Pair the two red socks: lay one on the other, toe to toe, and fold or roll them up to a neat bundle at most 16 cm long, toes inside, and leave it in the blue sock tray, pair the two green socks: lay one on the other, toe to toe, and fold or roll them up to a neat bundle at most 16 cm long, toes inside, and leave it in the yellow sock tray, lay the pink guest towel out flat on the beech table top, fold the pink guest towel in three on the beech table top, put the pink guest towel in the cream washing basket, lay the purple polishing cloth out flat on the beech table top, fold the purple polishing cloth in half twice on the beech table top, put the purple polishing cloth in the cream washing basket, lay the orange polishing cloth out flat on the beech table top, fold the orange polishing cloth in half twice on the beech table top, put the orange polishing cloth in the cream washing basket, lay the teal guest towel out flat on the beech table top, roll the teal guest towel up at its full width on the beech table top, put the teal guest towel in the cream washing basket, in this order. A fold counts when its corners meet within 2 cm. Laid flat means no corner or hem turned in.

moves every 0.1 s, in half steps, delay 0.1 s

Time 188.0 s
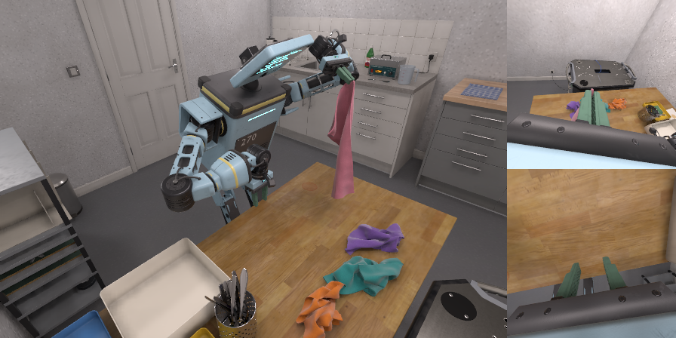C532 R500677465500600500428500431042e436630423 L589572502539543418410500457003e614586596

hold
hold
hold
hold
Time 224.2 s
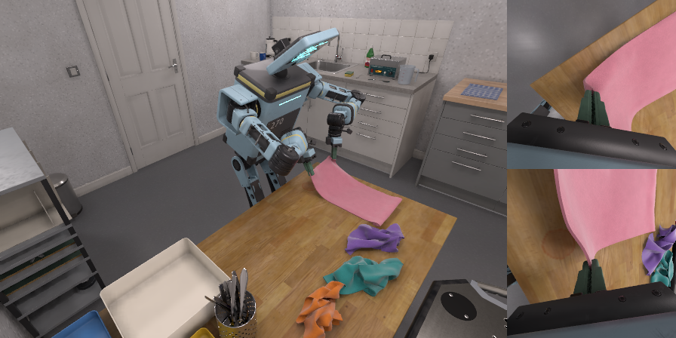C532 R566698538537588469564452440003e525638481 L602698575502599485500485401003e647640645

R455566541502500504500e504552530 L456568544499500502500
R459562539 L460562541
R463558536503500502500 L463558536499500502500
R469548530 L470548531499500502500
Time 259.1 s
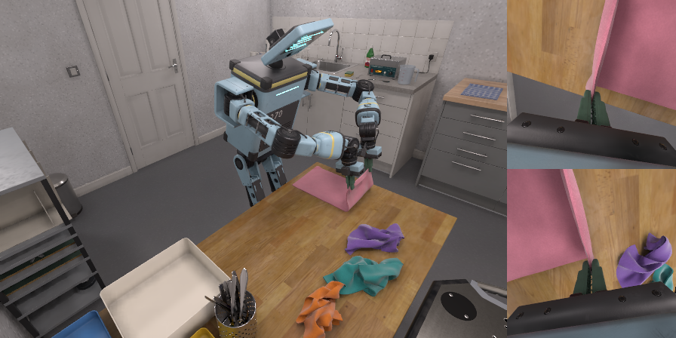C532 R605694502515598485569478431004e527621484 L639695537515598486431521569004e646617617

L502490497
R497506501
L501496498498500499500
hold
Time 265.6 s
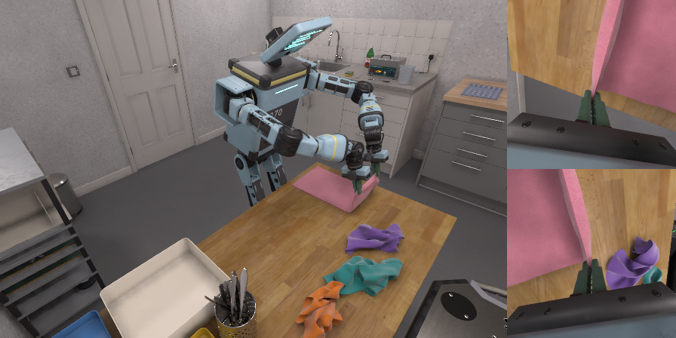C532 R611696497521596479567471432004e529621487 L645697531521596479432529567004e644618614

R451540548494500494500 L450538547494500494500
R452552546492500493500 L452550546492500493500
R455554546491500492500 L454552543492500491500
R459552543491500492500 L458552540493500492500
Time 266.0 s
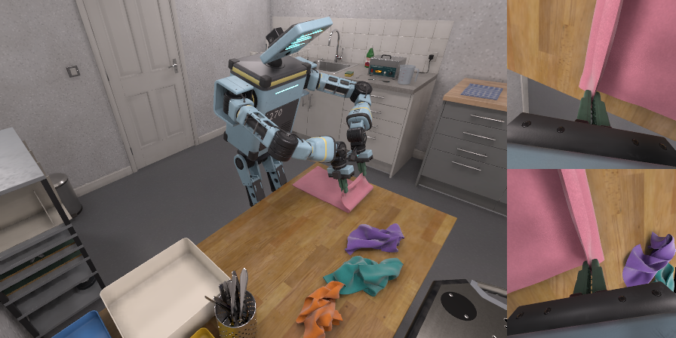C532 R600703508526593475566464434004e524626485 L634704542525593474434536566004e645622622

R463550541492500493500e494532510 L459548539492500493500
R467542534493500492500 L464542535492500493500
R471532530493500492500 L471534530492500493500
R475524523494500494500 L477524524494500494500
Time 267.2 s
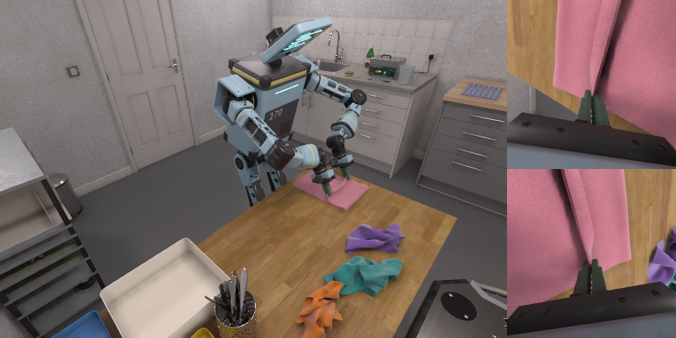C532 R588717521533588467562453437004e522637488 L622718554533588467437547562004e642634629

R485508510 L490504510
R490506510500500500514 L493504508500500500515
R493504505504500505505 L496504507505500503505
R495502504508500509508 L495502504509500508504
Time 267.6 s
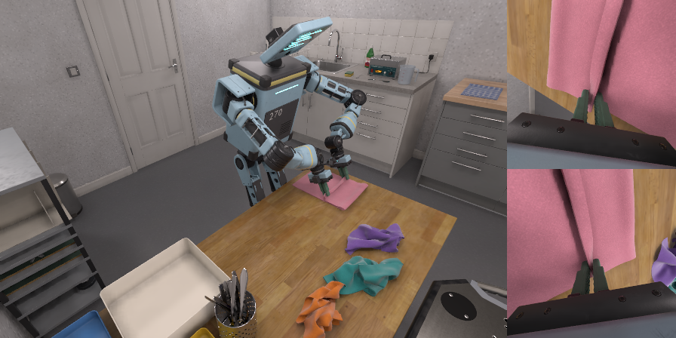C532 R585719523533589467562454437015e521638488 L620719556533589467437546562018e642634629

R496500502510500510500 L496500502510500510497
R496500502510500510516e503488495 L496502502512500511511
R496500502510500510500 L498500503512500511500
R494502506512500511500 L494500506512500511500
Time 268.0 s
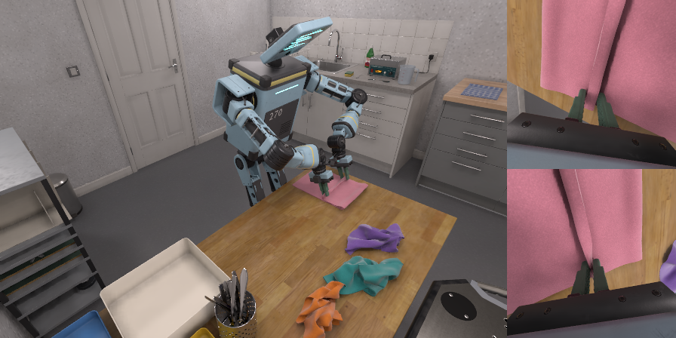C532 R584719523526593474566463434013e521636487 L619719557526593475434536566024e642633628

R489502512514500512500 L489502512512500511500
R482500520514500512500 L481502517511500513500
R478502522514500512500 L479502520513500514500
R478504522514500512500 L478502522514500512500
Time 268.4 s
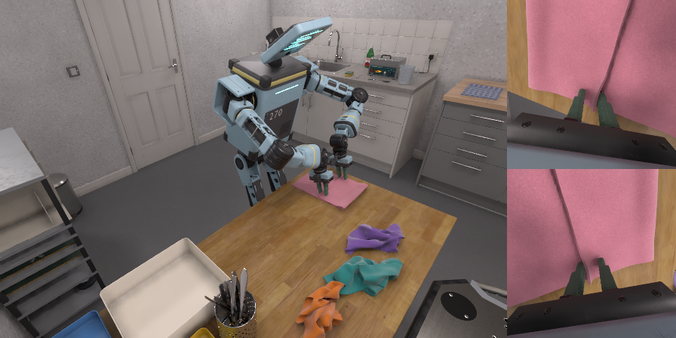C532 R582719526518597482568474431024e521636487 L617720559518597482431526568024e643631627

R479504520513500514500 L479502520514500512500
R479498520513500514505 L479500520513500514505
R487484515510500510500 L485486514510500510500
R492470509506500506507 L490472510506500506505e507478500
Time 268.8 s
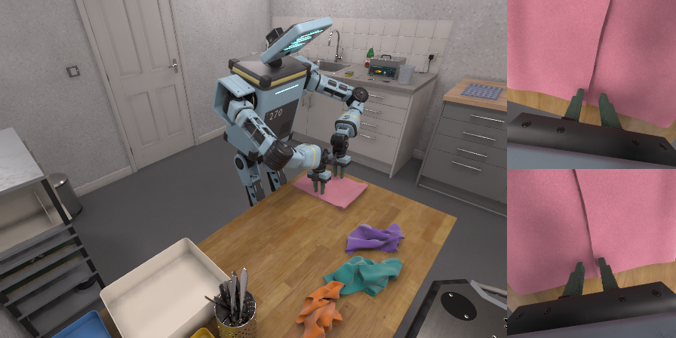C532 R577719531507599492570489429029e520636487 L612720564507599492429511570029e643630627

R489462515505500503500 L488460514505500503500
R480460523505500503505e501478491 L481458521504500505505
R470464531502500504500 L470462529504500505500
R463470536502500504505 L462470538504500505505
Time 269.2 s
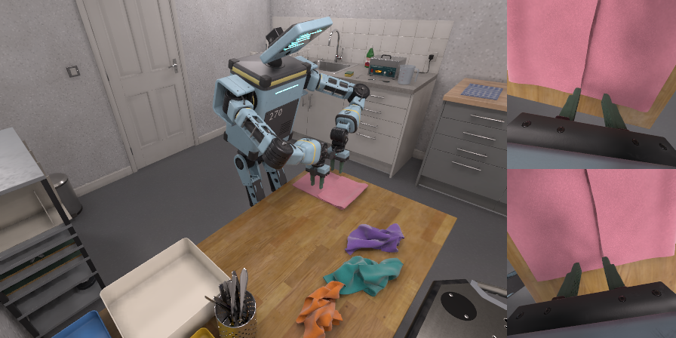C532 R574712534505600496570493429039e520633485 L609713567505600495429507570039e645626628

R458480540504500505500 L457482542504500505500
R459488539504500505505 L461490540505500503505
R467494534504500505500 L467496537505500503500
R473498526504500505500 L474498529504500505500
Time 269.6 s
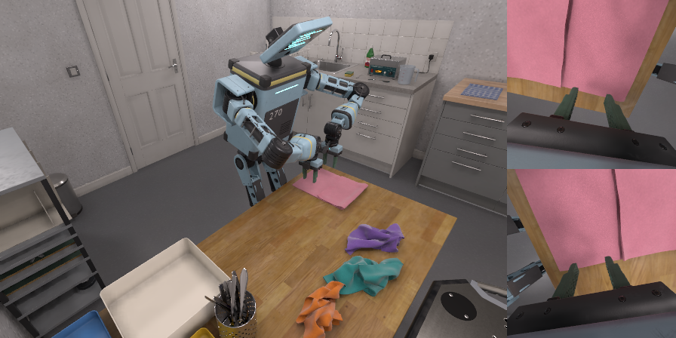C532 R565707543502600498570497429049e519632484 L600708576502600498429502570049e645625631

R485500514 L484498516
L494500506
R500500500
hold
R499502502 L499500502
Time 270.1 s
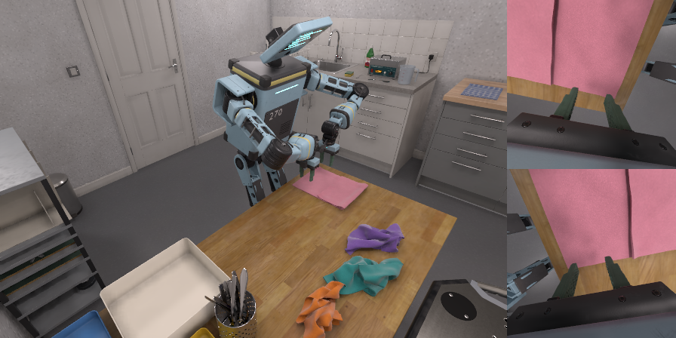C532 R563707545500600500570499429049e519634485 L597708579500600500429500570049e645626633

R492506509 L491506508498500499500
R482512520498500499500 L480516519
R474522529498500496500 L471526527498500496500
R470532531498500496500 L469534530e492526502
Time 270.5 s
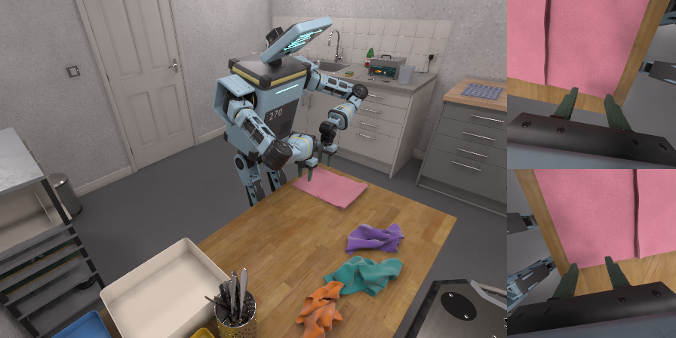C532 R560709548501600499570498429049e519635485 L594710582501600499429501570049e645628634

R473540531 L471540530497500498500
R479546525497500498500e503528518 L478544522497500498500
R488546514 L488544514
R494540503497500498500 L494538506499500497500
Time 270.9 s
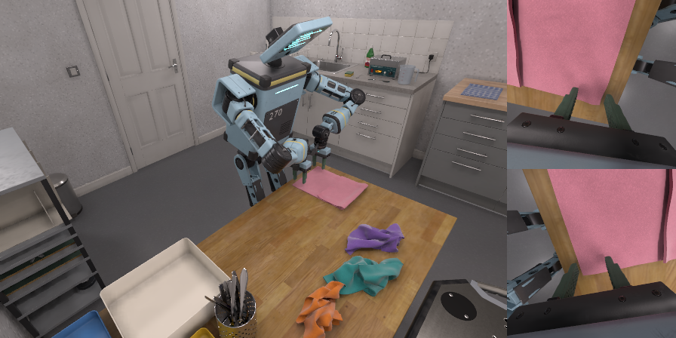C532 R555718554503600497570496429049e519641489 L588719587503600497429504570049e642634634

R498522499 L499522502
R500508500501500498493 L498508499498500499493
R504502498 L501502498
R505502496500500500490 L504502498500500500490
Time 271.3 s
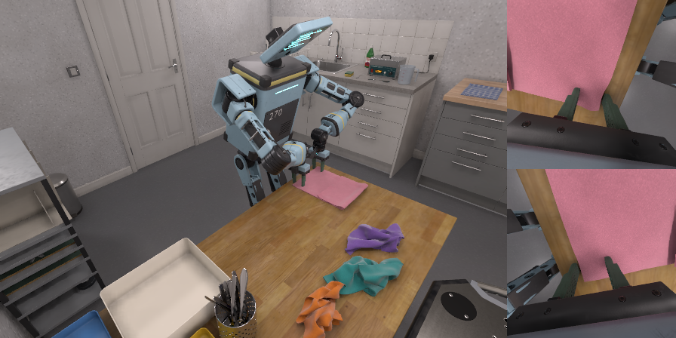C532 R555722554504600496570494429043e519644491 L588722587504600496429506570042e641637634

R506502494500500500490 L506502494500500500490
R507502492500500500490 L507502492502500501491
R507502492500500500492 L507502492
R507502492500500500490 L506504494500500500494
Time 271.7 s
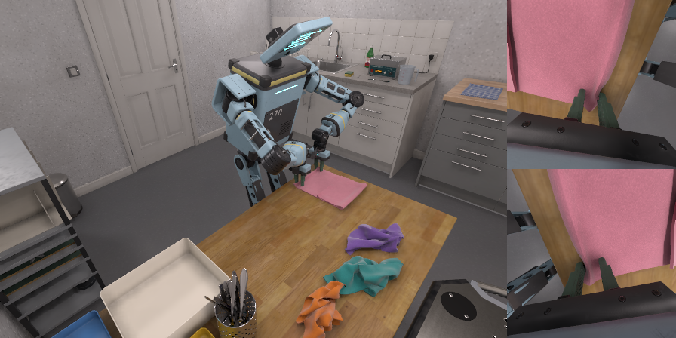C532 R556722553505600496570494429024e518644490 L589722586504600496429505570023e641637634

R507502492 L507504492
R508504493499500502491 L507504492500500500492
R508504491499500502491 L509502492
R507504492500500500496 L508504493502500501496
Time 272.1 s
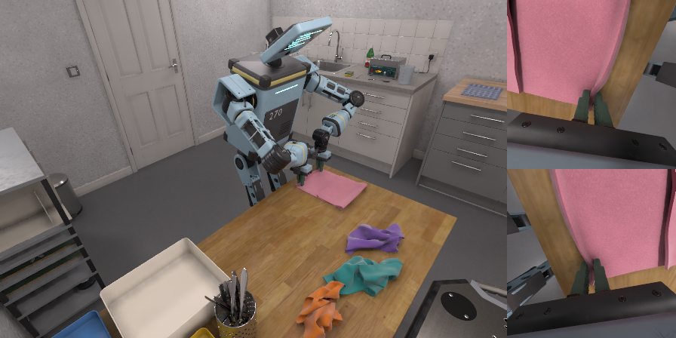C532 R557722552504600496570494429010e519643490 L590722585504600496429506570010e641637633

R508504491 L511504493500500500500
R508504491 L511504493
hold
hold
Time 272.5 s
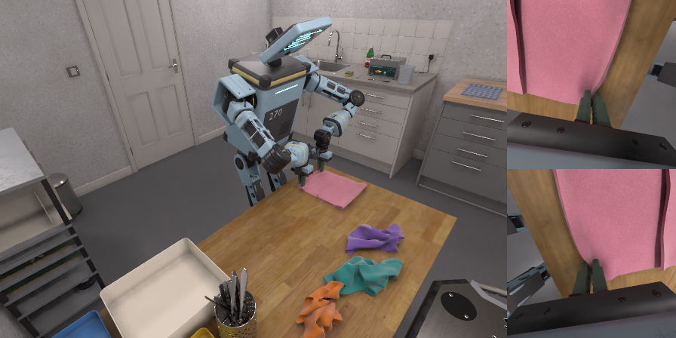C532 R558721551505600496570494429006e519643490 L592722584504600496429506570005e641636633

L504506498500500500490
hold
hold
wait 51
R501488494501500503500 L505488499502500501500
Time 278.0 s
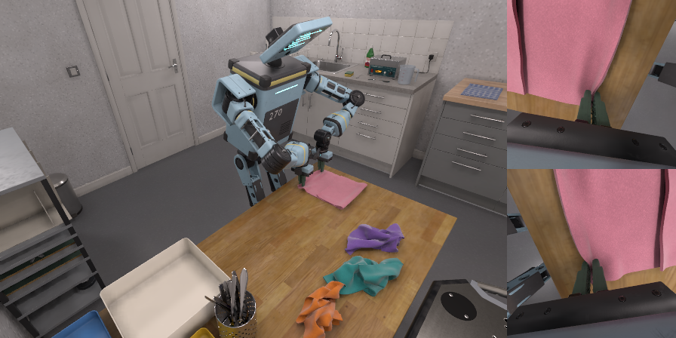C532 R558721551505600496570494429006e519643490 L592722584504600496429506570004e641636633

R503470490502500504500 L507470495504500505500e511474497
R512456484506500506490 L514458487506500506500
R518450476508500507500 L522452482508500507500
R526448471508500509500 L528448475509500508500
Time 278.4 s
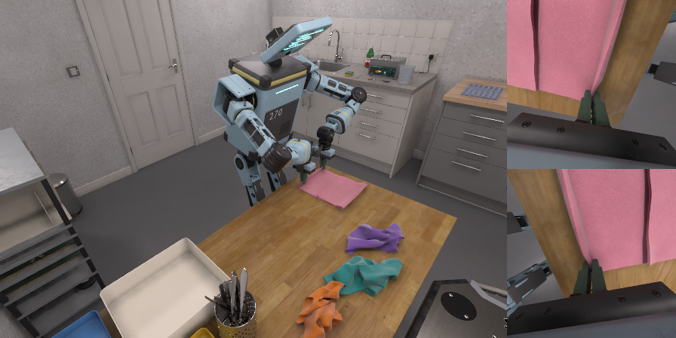C532 R560716549502600498571497429004e519639487 L593717582502600498429503570004e643632633

R533446466508500509500 L533444466510500510500
R536446461510500510500e507456483 L537444459510500510500
R538448458510500510500 L538446458510500510500
R542452455510500510500 L541452457511500509500
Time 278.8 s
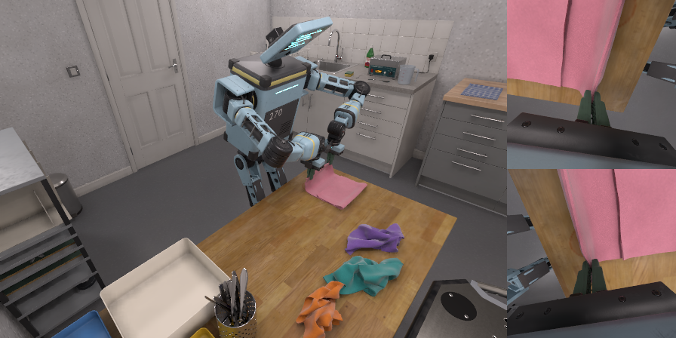C532 R567703541495600506570507429004e519631483 L601704574494600505429492570004e646623631

R545460454510500510500 L546460457511500509500
R547480455510500510500 L547480455510500510500
R547502455510500510500 L547500455512500511500e494494462
R544524456510500510500 L544522456510500510500
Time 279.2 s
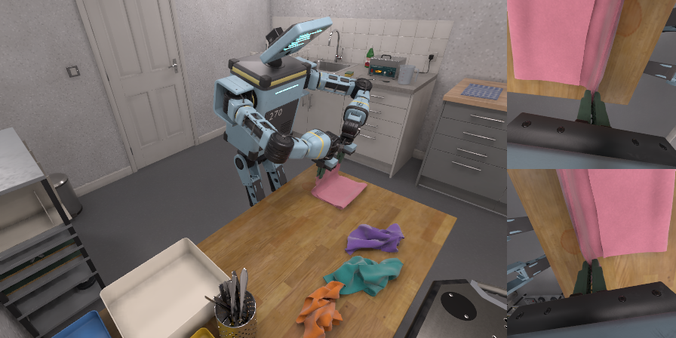C532 R577696531488598513570518430004e521625482 L611697565487598512430482569004e646618626

R542540455510500510500 L542538455509500508500
R541550457508500509500 L543550458509500508500
R540552459505502507500 L546550457508500507500
R539548460506500506500 L544548461506500506500
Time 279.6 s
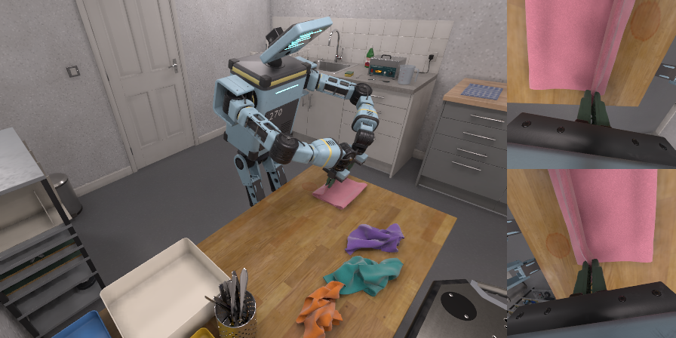C532 R587705521480596520568528432004e526629488 L620705555480596520432472568004e643622616

R536542461506500506500 L539544465506500506500
R531536467504500505500 L533536471505500503500
R524530475502500504500 L527530477503500502500
R514522483 L521522484502500501500
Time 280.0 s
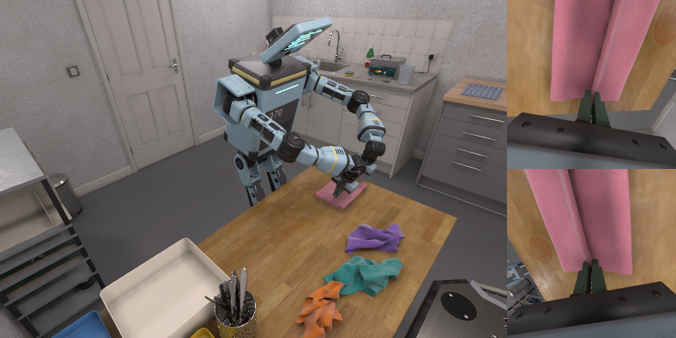C532 R594713514477594524566534433004e534634498 L628714548476594523433467567004e637628606

R509514489 L513514489
R504508493
L502504501
hold
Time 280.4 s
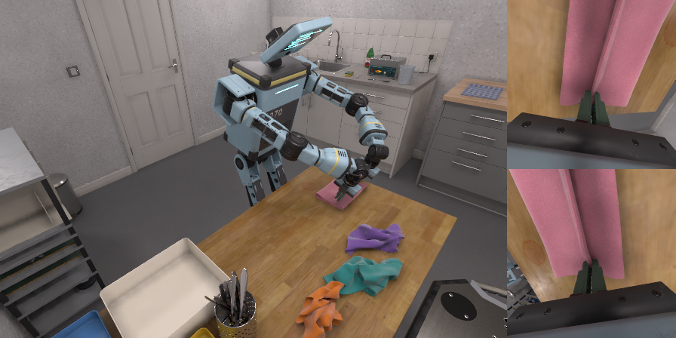C532 R596716512476594524566534433004e538636504 L630716546476594523433466566004e634631601

R498500499
hold
R499500497 L502500501
R504502493498500499500 L506502497501500498500
R506504490497500498500 L509504492499500497500
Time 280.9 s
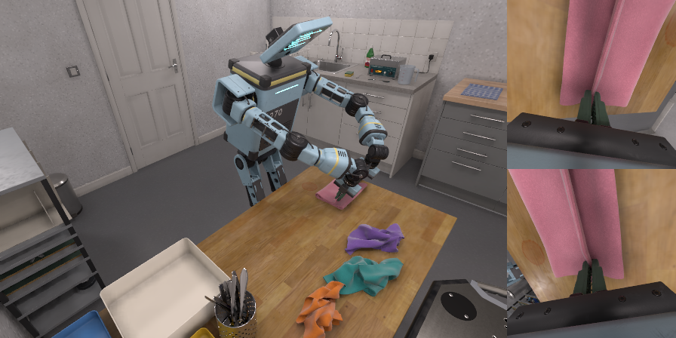C532 R596716512476594524566534433004e538636504 L630716546476594523433466566004e634631602

R507504488497500498500 L510506490498500496500
R507504488497500498514 L509506492496500495514
R508504491492500493505 L510504494495500493505e505492503
R507502495489500491506 L505504496492500491500
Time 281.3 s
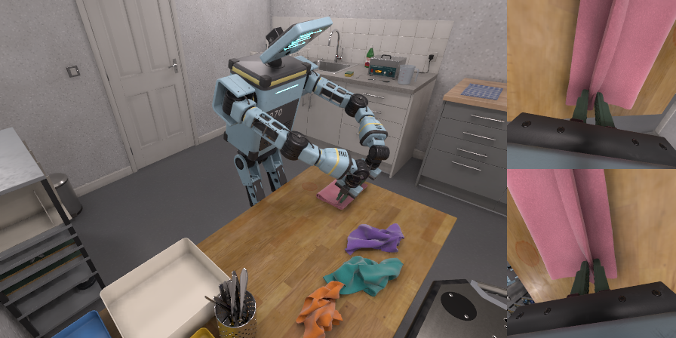C532 R598717509479595521567530432016e539636505 L632718544479595521432470567017e634631600

R505500496490500490500 L501502494490500490504
R504500498490500490512e484488475 L502500497488500489516
R504502498488500489500 L504500498488500489500
R506502497490500490500 L505500496489500491500
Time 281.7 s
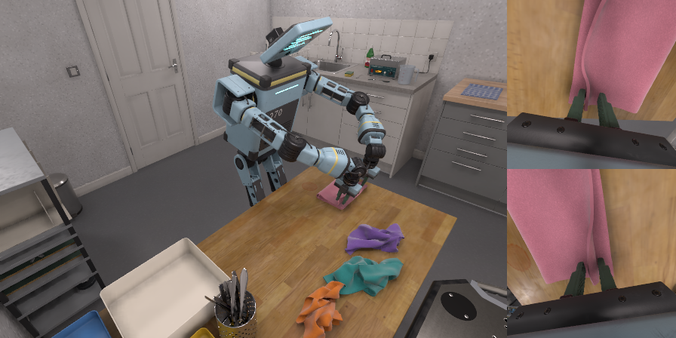C532 R599717509486598513569519430024e535635500 L633718543487598514430481569023e636629603

R511502488492500491500 L510502487491500492500
R520500481493500492500 L516502479492500493500
R523500476492500493500 L522502478492500493500
R524502479494500494500 L523502476492500493500
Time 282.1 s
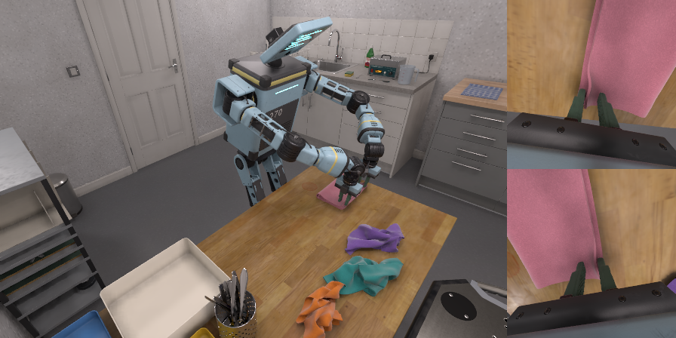C532 R602717506493599507570510429024e534634498 L636718540492599507429490570023e637629605

R522502478494500494500 L525500477493500492500
R519500479492502493506 L524498479495498493505
R511484485494512494500 L516486488496488495500e504486498
R501468491498522496504 L507470500497478498509
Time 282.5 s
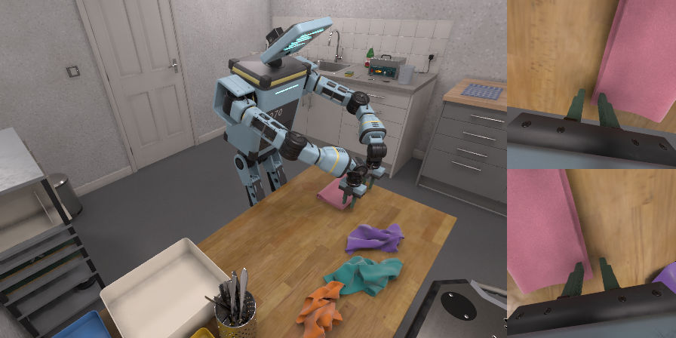C532 R606717501497600502569503428030e536633500 L641718535497600503428496569028e636629603

R487458495498526499500 L499458513498474499500
R472456500498528499506 L492456526501472498505
R459458506498528499500e461468447 L484458535501472498500
R449466512500528500504 L480466542498472499505
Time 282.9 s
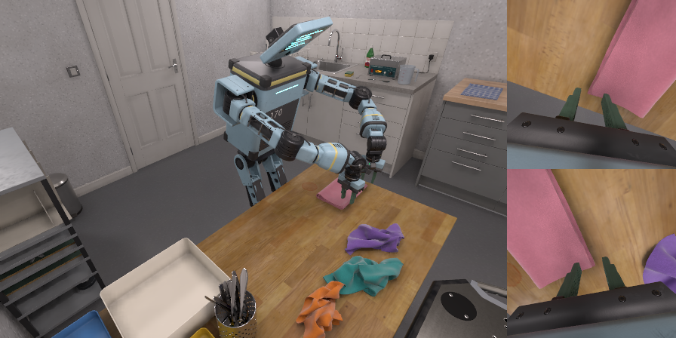C532 R602708501499600501554501416039e532629493 L640709539499600501416498554039e640624607

R444476516500528500500 L476476549498472499500
R442486517500528500505 L475486548500472500505
R452492516500528500500 L477492540500472500500
R462496513500526500500 L480494530500474500500e508490526
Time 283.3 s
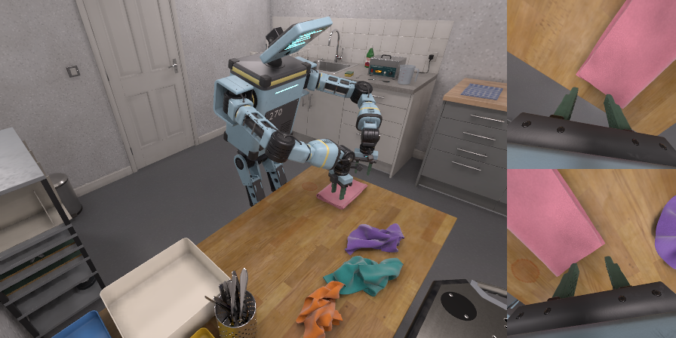C532 R592704504500600500537500407048e522625483 L636705548499600500407499537049e644620618

R479500509499516502500 L489498519500484500500
R494502503499506502500
hold
hold
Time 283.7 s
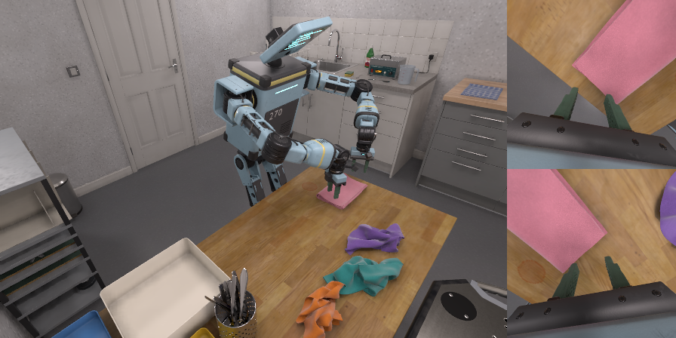C532 R587703506500600499525499403048e518624480 L633704552500600500403500525049e645619622

R511502502503490502500 L502502489502510501500
R522506501505480503500 L503506479504520505500
R531512502507476504500 L507512472505524507500
R534516501507476504504 L509518468505524507500
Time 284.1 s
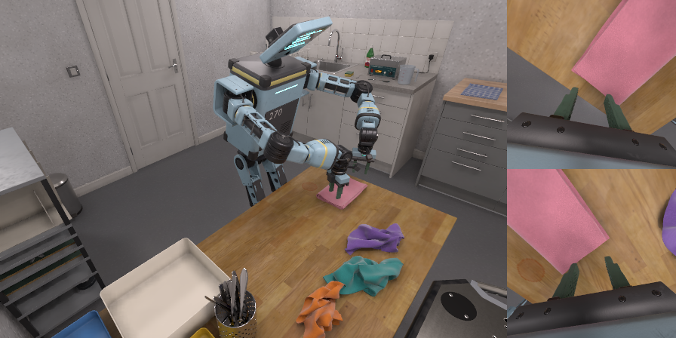C532 R590704506498600502534502406048e520625482 L633705549497600502406497534049e645619619

R537520500507476504500 L508524470503522506500
R539526500507476504497 L507530472503522506500
R535532499507478504500 L508536474503524506500
R530538501506478501500 L506540478503524506500
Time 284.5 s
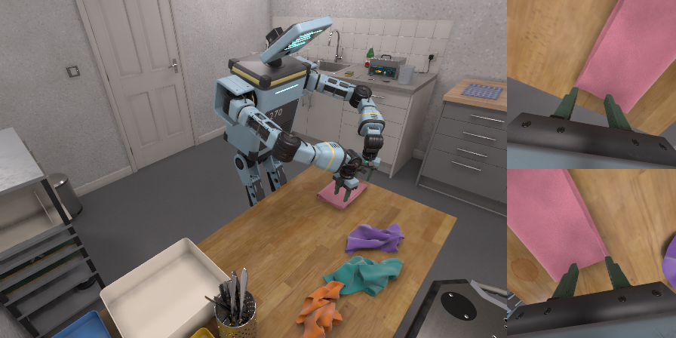C532 R597708506494600506548508413050e528629489 L635710543493600505413492548049e641623611

R521540500506478501500 L504540486503522506500
R512540503505476503500 L501536491503522506504
R506536501507476504500 L500532496503524506500
R503528502505478503500 L499528497504522505500
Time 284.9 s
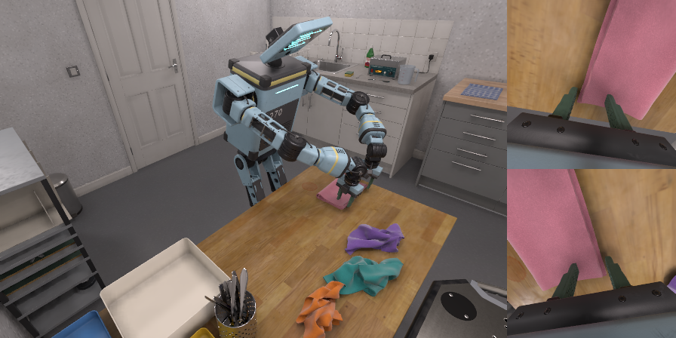C532 R602718506490599511564515424049e535634499 L636719540489599510424485564053e636629604

R500516500503488502500 L499516497501514503497
R500506500500496500494 L498504499500504500490
R499502502 L498502503
R497502505500500500492 L497502505500500500490
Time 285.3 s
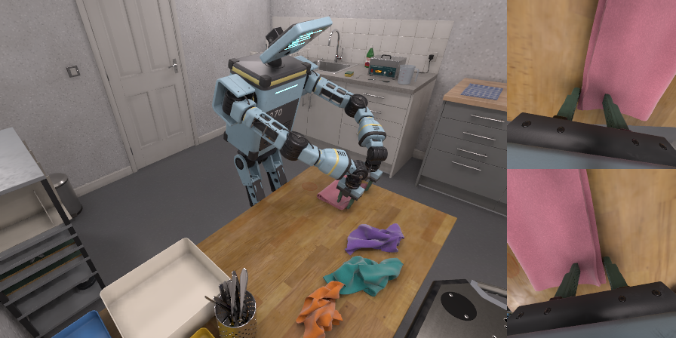C532 R602720506488599512569517430044e538636505 L636721540488598512430483569043e634632601

R495502504 L496504507500500500490
R495502504500500500490 L497502505500500500495
R495502504500500500490 L494502506
R495502504500500500495 L494502506500500500491
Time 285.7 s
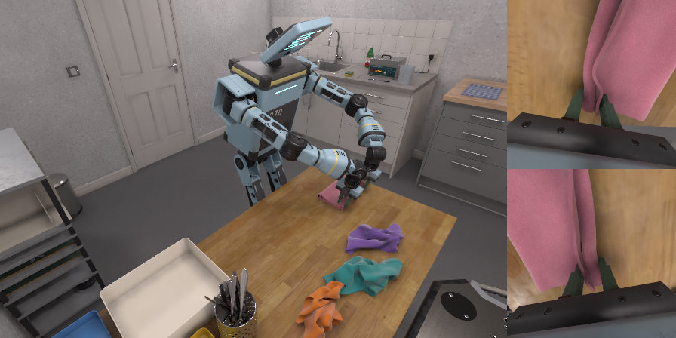C532 R601720507488598512569517430027e537636504 L635721541487598512430482569028e634632602

R494504506 L494504506
R493504505500500500490 L496504507500500500494
R493504505500500500490 L495504509e505494503
R493504505500500500492e497494489 L495504509501500498491
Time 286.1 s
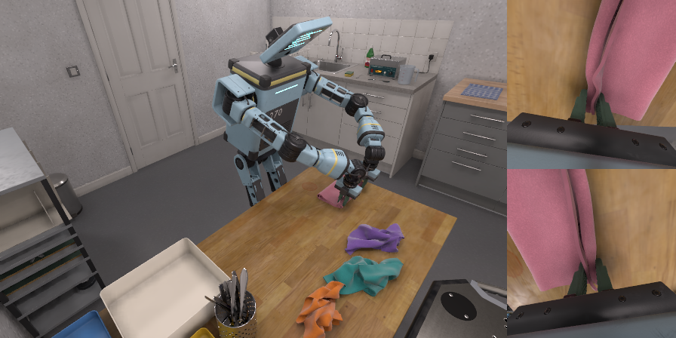C532 R600720508488598512569517430016e536636502 L634721541487598512431483570017e635631603

R493504505500500500492 L495506509501498498491
R493504505500500500496 L498506508
L498506508
hold
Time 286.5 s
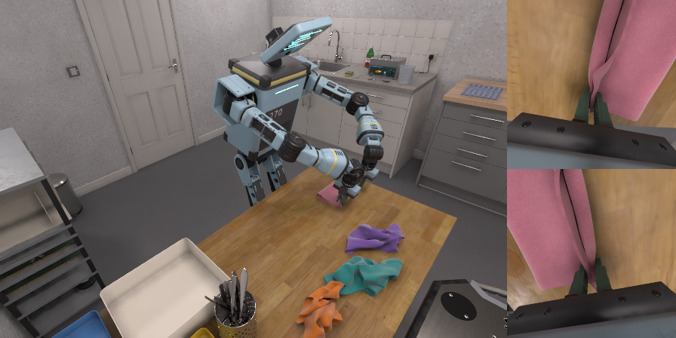C532 R599720510488599513569517430014e535635500 L632721542488599512430483569009e636630603

hold
R498504499499500502490 L501506505500500500495
L501506505500500500495
R498504499499500502494 L502508504
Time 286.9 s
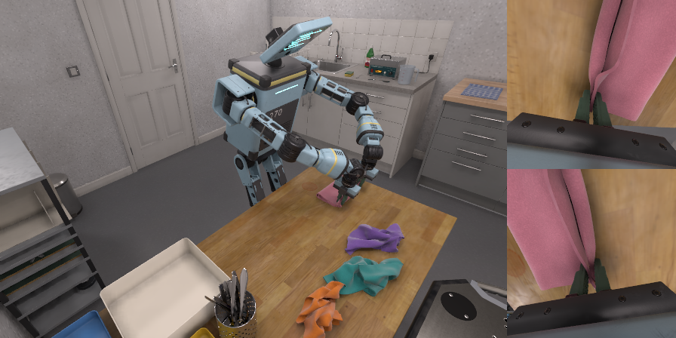C532 R599720510488598513569518430008e535635500 L632721543488599511430483569007e636630604

hold
hold
R498506499498500499495
R498506499498500499495
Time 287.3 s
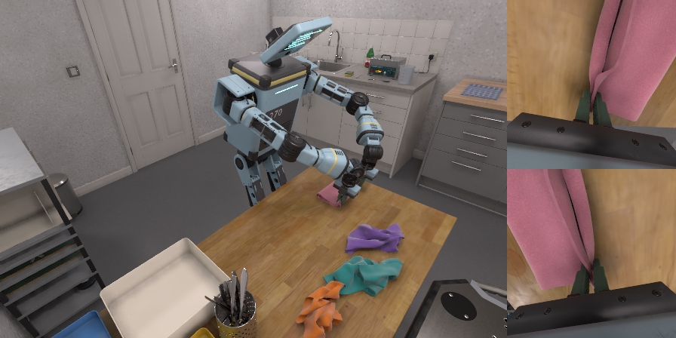C532 R599720510488598513570518430009e535635500 L632721543487599511430483569007e636630604

hold
hold
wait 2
R498494499 L499496506501500498500
R496480502497500498500 L497482510499500497500
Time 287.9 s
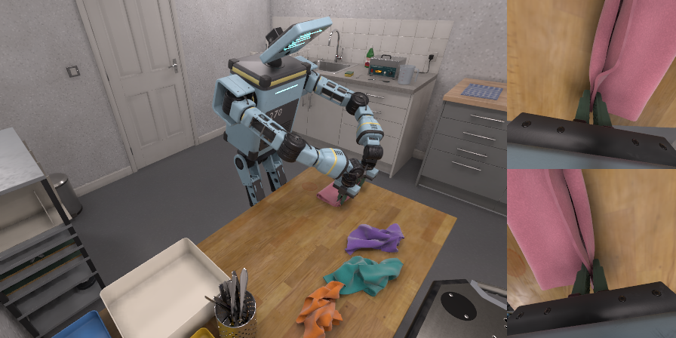C532 R599720510488599512570517430007e535635500 L632721543487599511430483569007e636630604

R492464507495500497500 L492466514498500496500
R483450513496500495500 L485450519496500495500
R474440522496502495500 L477440524496500495500
R470436529496502495500 L471438530496500495500
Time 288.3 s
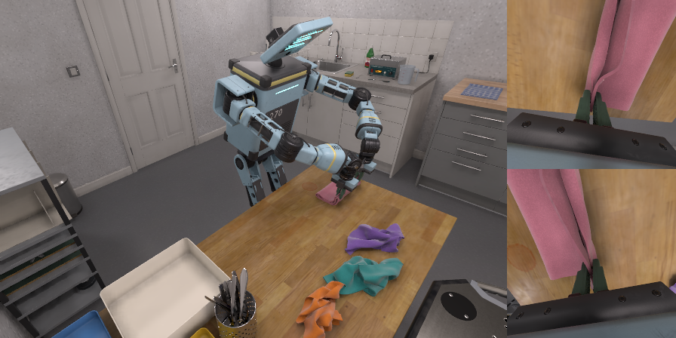C532 R597713512491599509570513430007e531631493 L630714545490599509430486570007e640626609

R468436532494500494500 L469438533494500494500e523456541
R470442531493500496500 L470444531494500494500
R479464520497500498500 L481466521
hold
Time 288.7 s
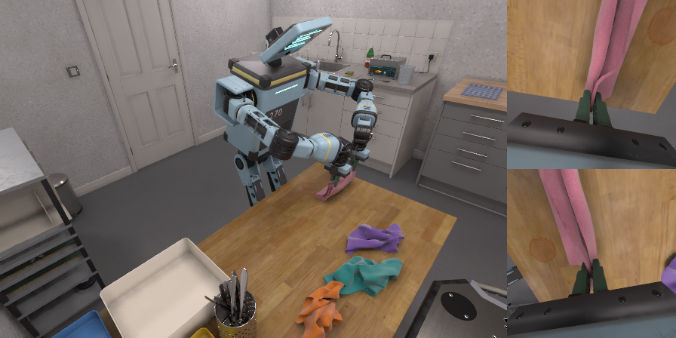C532 R590698519496600504570506429007e525623485 L623700552495600504430493571007e645617618

R500500500
hold
hold
hold
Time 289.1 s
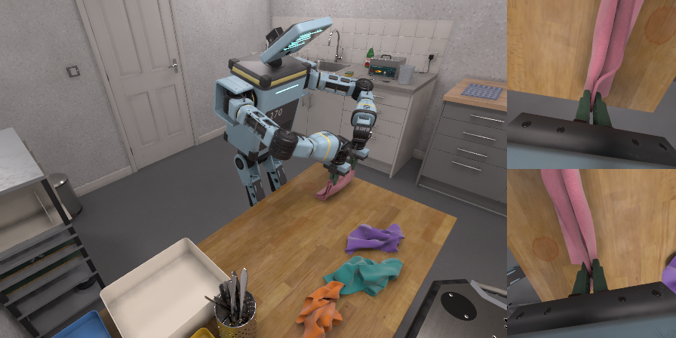C532 R589698519496600505570507429007e525623484 L623699552494600505429493571007e645616619

L500500500
hold
R502508497 L504506498
R514530483502500504500 L515528486502500501500
R526554471506500506500 L528552472505500503500
